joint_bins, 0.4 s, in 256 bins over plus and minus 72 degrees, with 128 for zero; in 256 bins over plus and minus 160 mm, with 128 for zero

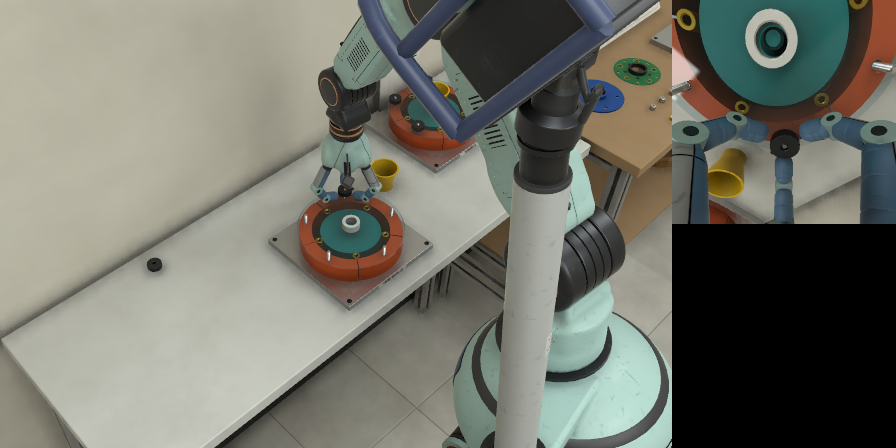R joints 15 28 113 3 32 -26, 427 -115 894, 0 0 -100, 99 16 0, 33, tips 0 -24 132, 21 12 133, -21 12 132. Torso joints 288. Base. Camera -211 755 1932, 42 -55 -72, -79 -61 1

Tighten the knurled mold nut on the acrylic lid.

128 128 128 128 128 128 37 128 133 129 123 125 128 133 126 128 128 128 128 128
